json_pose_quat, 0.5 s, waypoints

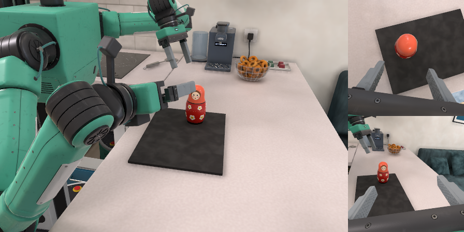R 484 -406 1130, 44 89 -14, 87 -38 31, 110. L 478 26 1068, 38 -21 -90, -49 -87 0, 78. Camera 561 -927 1336, -10 89 -45, 99 12 2
{"right": {"position": [0.484, -0.406, 1.130], "rotation": [0.253, -0.570, -0.495, -0.605], "gripper": 0.110}, "left": {"position": [0.478, 0.026, 1.068], "rotation": [0.057, 0.943, -0.246, 0.216], "gripper": 0.078}}

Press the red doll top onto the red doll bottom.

{"right": {"position": [0.484, -0.405, 1.130], "rotation": [0.252, -0.570, -0.496, -0.604]}, "left": {"position": [0.454, 0.039, 1.086], "rotation": [0.057, 0.944, -0.245, 0.212]}}
